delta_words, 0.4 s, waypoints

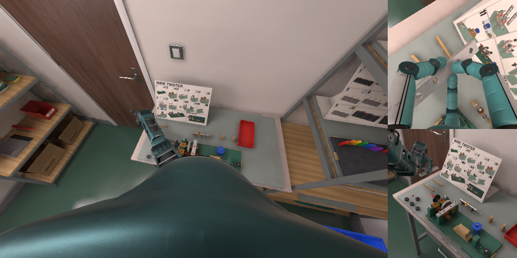R -294 762 502, 11 84 53, 93 -27 24, 15, tips 0 -19 152, 6 3 147, -19 11 152. Base. Camera 912, 0 87 50, 100 0 0

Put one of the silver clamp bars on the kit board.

R left 8 away 14 tipaway 0 close 9t500504498i507504503m507497497 B500500500
